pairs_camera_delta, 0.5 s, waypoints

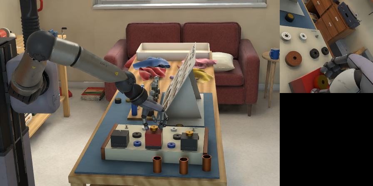R 49 116 1528, 3 95 31, 97 -10 21, 34, tips 13 16 104, 20 62 105, 5 63 105, -9 34 55. Base. Camera 718, -3 -95 -31

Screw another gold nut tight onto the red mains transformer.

position x=+0 y=+0 z=-3 rotation rx=-1.5 ry=-53.5 rz=-18.0 grip=+1 thumb thumb_x=+0 thumb_y=+0 thumb_z=+0 index index_x=+0 index_y=+0 index_z=+0 middle middle_x=+0 middle_y=-1 middle_z=+0 ring ring_x=+0 ring_y=+0 ring_z=-1 | base forward=+0 left=+0 turn_left=+0.0
